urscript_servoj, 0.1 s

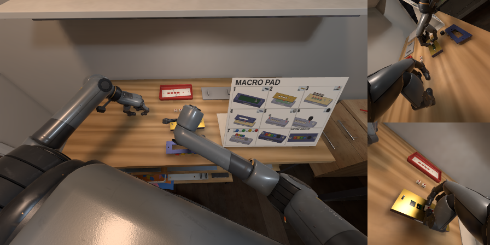R joints 39 9 -70 94 4 -79 67, 480 157 27, 3 1 -100, 95 30 3, 1, tips 17 32 107, 25 56 110, 6 44 67, -13 41 60. L joints -18 52 14 118 81 -74 -46, 420 383 50, 0 0 -100, -59 81 0, 10, tips 17 -28 107, 26 -65 109, 6 -43 74, -13 -40 66. Torso joints 633. Head 22 56. Camera 116 27 596, 52 21 -83, 37 -93 0
servoj([0.6744, 0.1512, -1.2218, 1.6456, 0.0617, -1.3819, 1.1659]) # right
rq_move(253) # right
set_thumb([0.017, 0.032, 0.107]) # right
set_index([0.025, 0.056, 0.110]) # right
set_middle([0.006, 0.044, 0.067]) # right
set_ring([-0.013, 0.041, 0.060]) # right
servoj([-0.3078, 0.9009, 0.2362, 2.0597, 1.4163, -1.2911, -0.8016]) # left
rq_move(228) # left
set_thumb([0.017, -0.028, 0.107]) # left
set_index([0.026, -0.065, 0.109]) # left
set_middle([0.006, -0.043, 0.074]) # left
set_ring([-0.013, -0.040, 0.066]) # left
set_torso([0.633])
set_head([0.3824, 0.9779])

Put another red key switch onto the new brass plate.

servoj([0.6684, 0.1530, -1.2165, 1.6489, 0.0653, -1.3701, 1.1686]) # right
rq_move(255) # right
set_thumb([0.017, 0.036, 0.106]) # right
set_index([0.024, 0.052, 0.108]) # right
set_middle([0.006, 0.044, 0.068]) # right
set_thumb([0.017, -0.027, 0.107]) # left
set_index([0.026, -0.066, 0.108]) # left
